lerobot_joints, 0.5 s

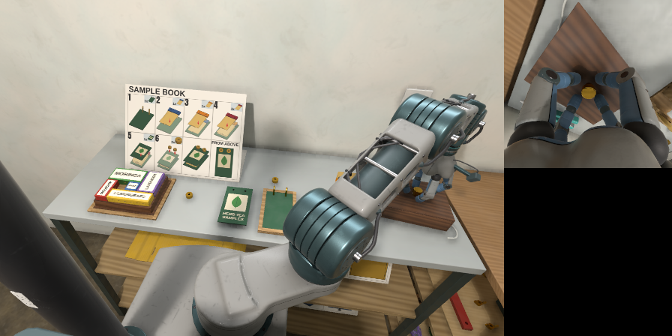R joints 62 -20 55 58 0 68 -126, 527 -484 73, 0 0 -100, 9 100 0, 42, tips 0 -30 158, 31 0 158, 0 31 158, -30 0 158. Torso joints 576. Base. Camera -159 -60 662, 75 12 -65, 18 -98 3
{"j1.pos": 61.6, "j2.pos": -20.4, "j3.pos": 54.7, "j4.pos": 57.6, "j5.pos": -0.3, "j6.pos": 67.6, "j7.pos": -125.7, "grip.pos": 26, "thumb_x.pos": 0.0, "thumb_y.pos": -30.2, "thumb_z.pos": 157.7, "index_x.pos": 30.6, "index_y.pos": 0.0, "index_z.pos": 157.8, "middle_x.pos": 0.0, "middle_y.pos": 30.6, "middle_z.pos": 157.6, "ring_x.pos": -30.5, "ring_y.pos": 0.0, "ring_z.pos": 157.7, "t1.pos": 575.9, "forward.pos": 0.0, "left.pos": 0.0, "turn_left.pos": 0.0}

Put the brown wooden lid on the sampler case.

{"j1.pos": 61.6, "j2.pos": -20.4, "j3.pos": 54.8, "j4.pos": 57.4, "j5.pos": -0.3, "j6.pos": 67.6, "j7.pos": -125.8, "grip.pos": 5, "thumb_x.pos": 0.0, "thumb_y.pos": -16.1, "thumb_z.pos": 157.6, "index_x.pos": 15.5, "index_y.pos": 0.0, "index_z.pos": 157.7, "middle_x.pos": 0.0, "middle_y.pos": 15.9, "middle_z.pos": 157.4, "ring_x.pos": -15.8, "ring_y.pos": 0.0, "ring_z.pos": 157.6, "t1.pos": 575.9, "forward.pos": 0.2, "left.pos": 0.0, "turn_left.pos": 0.0}
